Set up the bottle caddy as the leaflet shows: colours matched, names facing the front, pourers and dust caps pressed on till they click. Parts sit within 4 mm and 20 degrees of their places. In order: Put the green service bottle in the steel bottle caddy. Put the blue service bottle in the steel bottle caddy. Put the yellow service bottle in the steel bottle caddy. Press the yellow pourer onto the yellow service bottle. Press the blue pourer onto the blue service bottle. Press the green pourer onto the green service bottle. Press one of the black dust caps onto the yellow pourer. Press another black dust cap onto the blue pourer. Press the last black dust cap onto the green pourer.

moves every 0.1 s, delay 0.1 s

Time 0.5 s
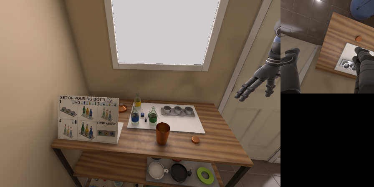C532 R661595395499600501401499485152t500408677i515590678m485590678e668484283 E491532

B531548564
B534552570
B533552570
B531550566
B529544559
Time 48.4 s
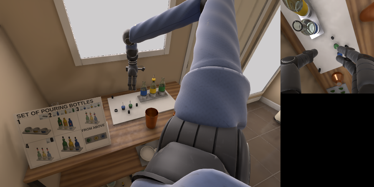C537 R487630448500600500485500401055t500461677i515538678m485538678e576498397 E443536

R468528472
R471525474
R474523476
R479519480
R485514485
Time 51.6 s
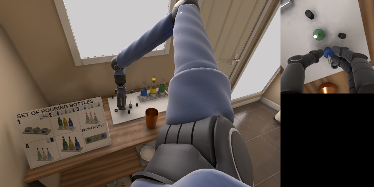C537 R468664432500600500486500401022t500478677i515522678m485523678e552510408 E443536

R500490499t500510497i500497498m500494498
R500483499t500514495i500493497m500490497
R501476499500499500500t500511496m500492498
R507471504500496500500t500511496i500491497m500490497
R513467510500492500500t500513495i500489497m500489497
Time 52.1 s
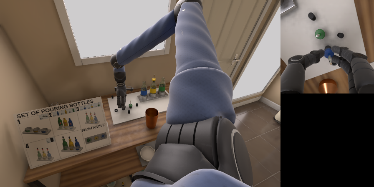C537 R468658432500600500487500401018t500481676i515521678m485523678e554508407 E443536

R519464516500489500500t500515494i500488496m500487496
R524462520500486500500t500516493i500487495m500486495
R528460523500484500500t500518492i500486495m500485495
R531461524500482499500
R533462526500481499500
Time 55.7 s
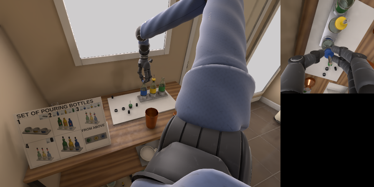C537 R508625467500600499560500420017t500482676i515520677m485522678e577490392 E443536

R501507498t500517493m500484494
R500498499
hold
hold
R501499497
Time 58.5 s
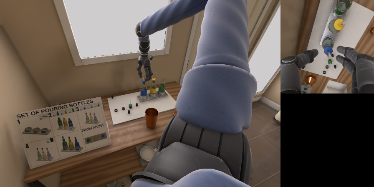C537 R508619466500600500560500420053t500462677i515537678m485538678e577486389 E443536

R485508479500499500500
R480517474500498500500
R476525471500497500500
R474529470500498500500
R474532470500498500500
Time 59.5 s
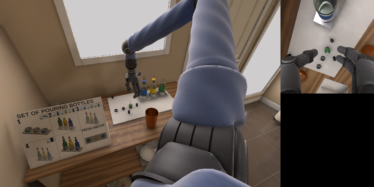C537 R486642441501600500566500425054t500461677i515538678m485538678e568496398 E443536

R491509490500499501500
hold
R500498498
hold
R501500499t500505500i500496500m500496500
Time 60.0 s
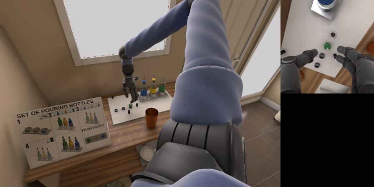C537 R482648437500600500567500426054t500461677i515538678m485538678e565499401 E443536

R500509500i500495500m500495500
R499519499t500505500i500495500m500495500
R499525499t500506500i500495500m500495500
R500526499t500506500i500495500m500495500
R501522498t500505500i500495500m500495500
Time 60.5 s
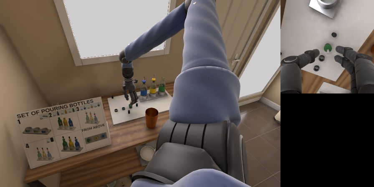C537 R481655437500600500567499426043t500467677i515533678m485533678e562503403 E443536

R501516498t500505500i500495500m500495500
R501509498t500505500i500495500m500495500
R501504498t500505500i500495500m500495500
Rt500505500i500495500m500495500
Rt500505500i500495500m500495500
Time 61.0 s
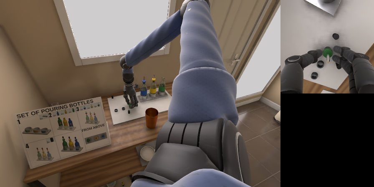C537 R481664437500600500567500426028t500475677i515525678m485525678e560507405 E443536

R500498499t500505500i500495500m500495500
Rt500501500i500495500m500495500
Rt500504498i500498499m500497499
Rt500511495i500493497m500492497
Rt500519492i500488495m500488495
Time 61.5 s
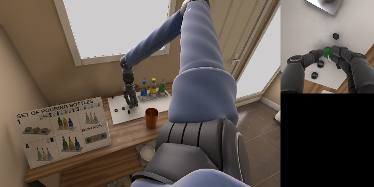C537 R481664437500600500567500426020t500478677i515520678m485521679e560507406 E443536

Rt500520492i500486495m500485495
R500494498
R500489498m500485494
R500483499i500486495
R502477499
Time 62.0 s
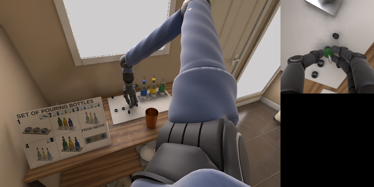C537 R481662437500600500567500426017t500481676i515520678m485521678e561506405 E443536

R509470501
R517464503500499500500e518482487
R526461506e510464480
R532459508e505455475
R536458510e513464475
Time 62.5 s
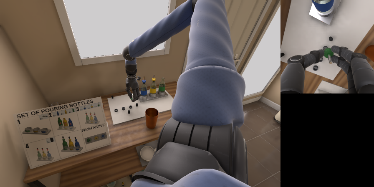C537 R488647439499600500568501426017t500481676i515520678m485520678e568495398 E443536

R539460510e522475476
R542462511499499500500
R544464513
R544467514500499499500
R544470515
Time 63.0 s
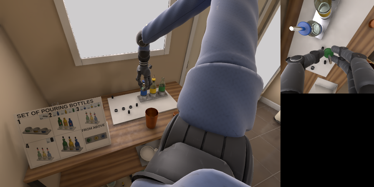C537 R509626446498600500568501427017t500481676i515520678m485520678e580479383 E443536

R545473519
R545476522
R543481526500501499500
R540487530
R535493533500501499500
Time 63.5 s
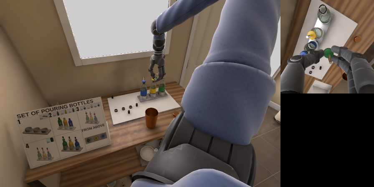C537 R533613457499600500568500427017t500481676i515520678m485520678e587472374 E443536

R529497535
R523502533
R517504531501501500500
R512506526
R509508519
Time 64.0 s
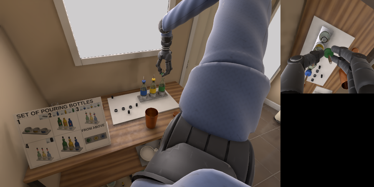C537 R547613476499600499567500426017t500481676i515520678m485520678e583476379 E443536

R505508509
R501506502
R500502498
hold
R500498498
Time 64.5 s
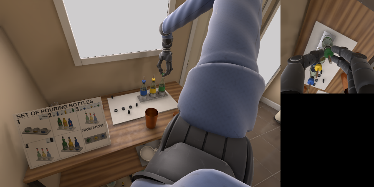C537 R550618481499600499567500426017t500481676i515520678m485520678e582480383 E443536

hold
R500499499
R499501499
R498503498
R499503498
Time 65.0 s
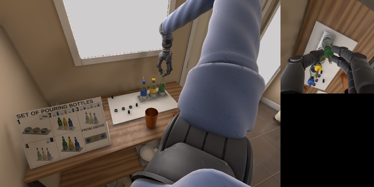C537 R549618482499600500567500426017t500481676i515520678m485520678e582481383 E443536

R500503498
R500503499
R500503499
R500503498
R500504498
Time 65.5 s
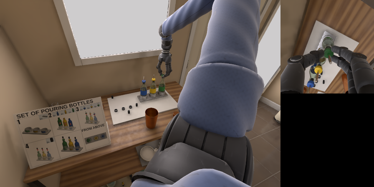C537 R549621482499600499567500426017t500481676i515520678m485520678e582482384 E443536

R500504498
R500504498
R500504498
R500504498
R500504498
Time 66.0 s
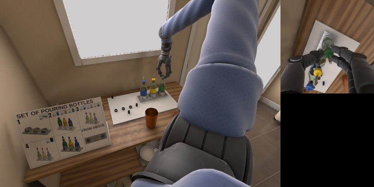C537 R549624482499600500567500426017t500481676i515520678m485520678e582484385 E443536

R500504498
R500504498
R500506498
R501508499
R500498499
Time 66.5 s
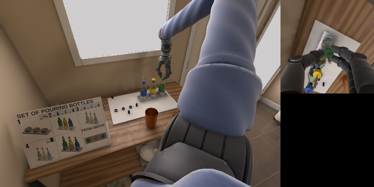C537 R549626482500600500567500426017t500481676i515520677m485520677e582485387 E443536

hold
hold
hold
R500499497
hold
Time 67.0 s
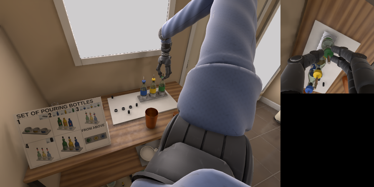C537 R549626482500600499567500426017t500480676i515520677m485520677e582485386 E443536

R500498498
R500496498
R500495498
R500495499
hold
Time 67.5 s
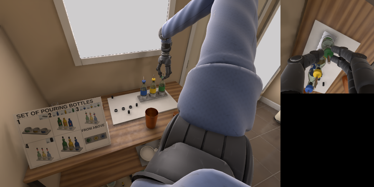C537 R549625481500600499567500426017t500480676i515520677m485520677e582484385 E443536

R500496498
hold
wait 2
R500499498t500512496i500492498m500492498
R500500498t500502500i500499500m500499500
R500500498t500499500i500501500m500501500
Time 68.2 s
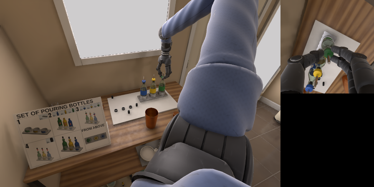C537 R549625482500600499567500426017t500480676i515520677m485520677e582484385 E443536

Rt500498500i500502500m500502500
Rt500497499i500503499m500503499
Rt500493499i500507500m500506500
R500494499t500491499i500510500m500509500
R500488499t500493500i500507501m500506501
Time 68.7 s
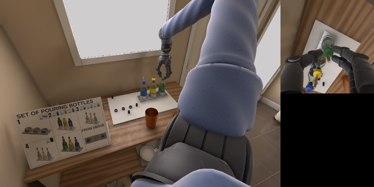C537 R549625482499600500567500426029t500474676i515525677m485525677e582485386 E443536

R500480498i500503500
R500475496
R498476485
R496481472
R492487461
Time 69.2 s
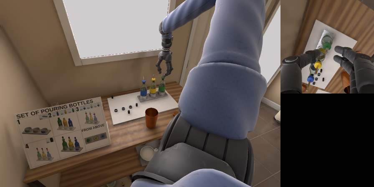C537 R548616478499600500567500426039t500469676i515530678m485530678e583479381 E443536

R488493456500501500500
R482502454
R476509455499501500500
R469518460499502500500
R465524465499502500500
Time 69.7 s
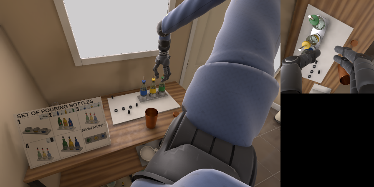C537 R539616456500600501566501425039t500469676i515530678m485530678e590473372 E443536

R462528471499502500500
R461530476499502500500
R460533481500503500500
R460534485500503501500
R460536489500504501500
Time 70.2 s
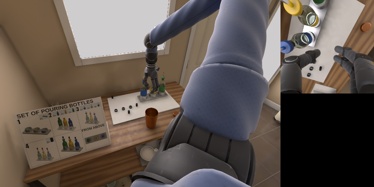C537 R518633443500600500562500422039t500469676i515530678m485530678e587482381 E443536

R461537493500505501500e480536532
R463536495500505500500e479537531
R465533496501504500500e490548529
R470528498501504501500e494547524
R476525499501504501500e488535519
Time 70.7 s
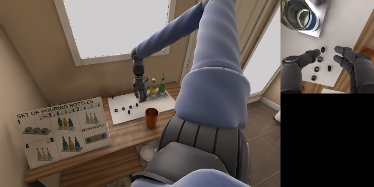C537 R498653440500600499556499417039t500469676i515530677m485530678e578501397 E443536

R485514499
R494504498
hold
hold
R500504500t500502500i500499500m500497500
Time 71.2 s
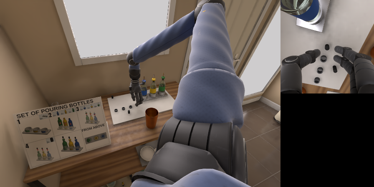C537 R493658440500600500553500415039t500469676i515530677m485530678e574509402 E443536

R499511501t500504500i500496500m500495500
R499514500t500504500m500495500
R500512498t500504500m500495500
R501507497t500504500i500496500m500495500
R501502498t500504500m500495500
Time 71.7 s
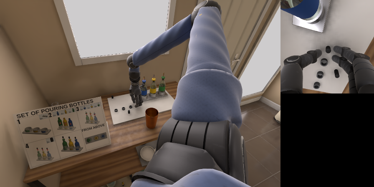C537 R492665441500600500553500415029t500474676i515526677m485524678e573512404 E443536

Rt500504501i500496501m500495500
R500499498t500504501i500496501m500495500
Rt500505500i500496500m500495500
Rt500506500i500495500m500495500
Rt500506500i500494500m500495500
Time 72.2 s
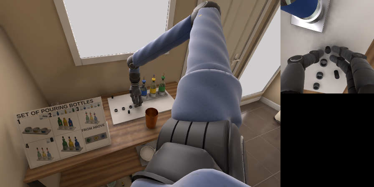C537 R492665441500600500553500415016t500480677i515521678m485517678e572513404 E443536

Rt500505500m500495500
Rt500506500i500495500m500495500
Rt500501500i500499500m500495500
R500494499m500495500
R500490499t500509496i500492497m500495498
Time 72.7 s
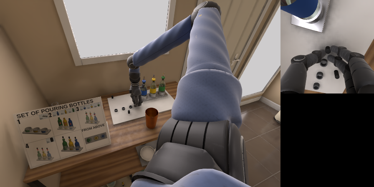C537 R492665441500600500553500415006t500485678i515517679m485510678e573513404 E443536

R501483499t500517492i500485494m500490495
R502476498500501500500t500523488i500480491m500486492
R505467498499505500500t500520490m500489494
R508459498499509499500i500478491
R513453499499513498500t500517492
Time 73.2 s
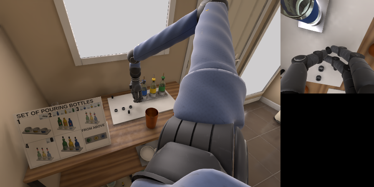C537 R494653440499600500549500413000t500490675i515518679m485501674e576508401 E443536

R517449501499517498500
R520447504499521498500i500477490
R523447508498523498500
R525450513498525498500
R527453519498526497500
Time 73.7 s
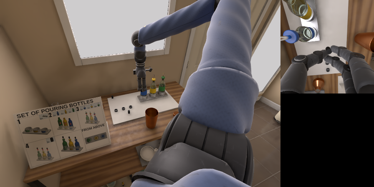C537 R504627443501600497516497401000t500490675i515518679m485501674e587497391 E443536

R528460525497527497500
R529465531496527497500e488481496
R528472535496527498500e479479499
R527477537497525498500e479489504
R526484536497523498500
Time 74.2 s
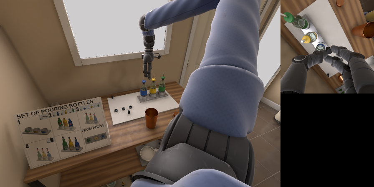C537 R518609459501600490467491406000t500490675i515518679m485501674e586488386 E443536

R524488535497521499500e479502511
R519494530498517499500e476498510
R514498522499512499500e479502511
R508502510500507499500e489507509
R503504502
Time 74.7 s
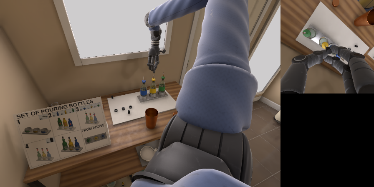C537 R529606475498599485439487421000t500490675i515518679m485501674e577486389 E443536

R501502498
R501500498
hold
hold
Rt500516493i500476490
R499500498
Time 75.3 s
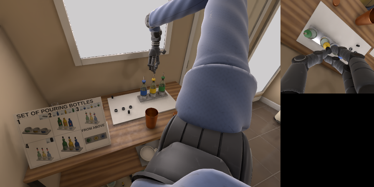C537 R529607476499599486439488422000t500490675i515518679m485501674e577487390 E443536

R498502498
R499503498
R500503498
R500503498
R500504498
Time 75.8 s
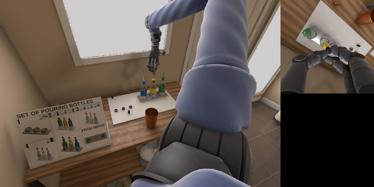C537 R528609476499599486439488422000t500490676i515518679m485501674e577489390 E443536

R500504497
R500503497i500475489
R501503498
R501504498
R500504498
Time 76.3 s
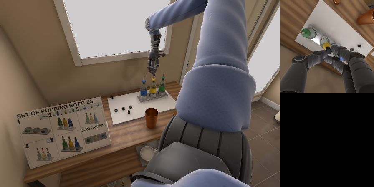C537 R528612476499599486439488422000t500490676i515518679m485501674e578490391 E443536

R500504498
R500504498
R500504498
R500504498
R501505498
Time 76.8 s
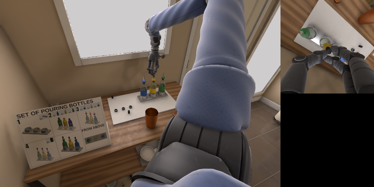C537 R528615476499599486439488422000t500490675i515518679m485501674e578492392 E443536

R501507498
R500497499
hold
R500498498
hold
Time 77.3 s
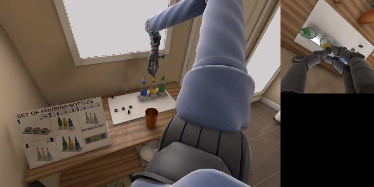C537 R528615476499599485439488422000t500490676i515517679m485501674e578492392 E443536

hold
hold
R500496498
R500494498
R500494498
